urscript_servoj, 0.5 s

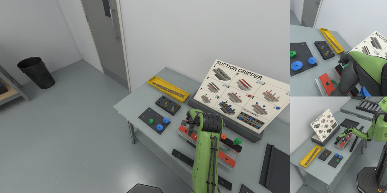R joints 8 2 123 -94 4, 484 -171 1021, 0 0 -100, 100 -6 0, 96, tips 15 -12 123, 24 106 124, 6 106 125, -10 41 66. Torso joints 844. Base. Camera 128 13 1598, 66 11 -74, 17 -99 0
servoj([0.1309, 0.0433, 2.1476, -1.6327, 0.0641])
rq_move(0)
set_thumb([0.015, -0.012, 0.123])
set_index([0.024, 0.106, 0.124])
set_middle([0.006, 0.106, 0.125])
set_ring([-0.010, 0.041, 0.066])
set_torso([0.844])
set_base([0.000, 0.000, 0.0000])

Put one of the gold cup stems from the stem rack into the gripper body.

servoj([0.1662, 0.0012, 2.0953, -1.6151, -0.0062])
rq_move(65)
set_thumb([0.015, 0.005, 0.124])
set_index([0.024, 0.089, 0.126])
set_middle([0.006, 0.093, 0.125])
set_ring([-0.010, 0.041, 0.065])
